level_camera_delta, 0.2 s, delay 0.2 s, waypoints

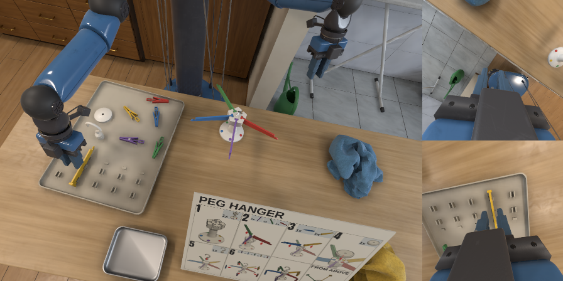R -342 661 245, -7 97 -24, -97 0 26, 22. L 403 564 550, 6 97 -24, -97 0 -24, 24. Camera 1556, 8 89 45, 100 -9 0

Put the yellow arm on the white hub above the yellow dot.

R499518493500500500500 L500500500501500500500
